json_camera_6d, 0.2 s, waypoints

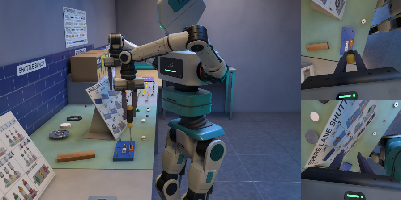R -181 -68 1571, 1 97 24, 96 -7 27, 54. L -93 66 1293, 1 97 25, 96 -8 28, 29. Base. Camera 565, -1 -97 -24
{"right": {"position": [-0.181, -0.068, 1.571], "rotation": [-0.283, -0.225, 0.932, 0.959, -0.074, 0.273], "gripper": 0.054}, "left": {"position": [-0.093, 0.066, 1.293], "rotation": [-0.294, -0.235, 0.926, 0.956, -0.083, 0.283], "gripper": 0.029}, "base": [0.000, 0.000, 0.000]}

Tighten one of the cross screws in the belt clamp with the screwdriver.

{"right": {"position": [-0.181, -0.067, 1.571], "rotation": [-0.283, -0.225, 0.932, 0.959, -0.074, 0.273], "gripper": 0.054}, "left": {"position": [-0.093, 0.068, 1.294], "rotation": [-0.290, -0.233, 0.928, 0.957, -0.080, 0.279], "gripper": 0.000}, "base": [0.000, 0.000, 0.000]}
